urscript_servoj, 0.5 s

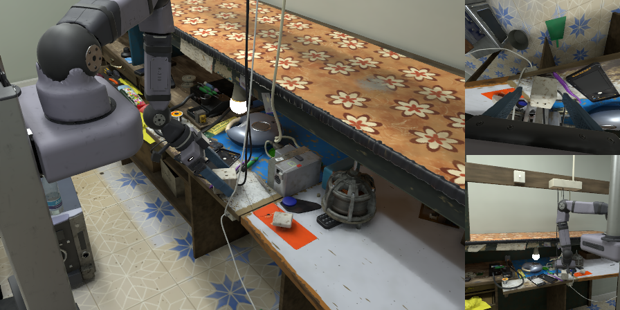R joints -35 73 118 52 -46 14, 434 75 43, 57 -29 -77, 46 89 0, 106. Torso joints 971. Camera -134 -799 787, 47 70 -54, 83 -56 0
servoj([-0.6155, 1.2804, 2.0584, 0.9138, -0.7972, 0.2436])
rq_move(44)
set_torso([0.971])

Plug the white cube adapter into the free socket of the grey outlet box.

servoj([-0.7275, 1.3441, 1.7957, 1.5751, -0.7779, -0.0224])
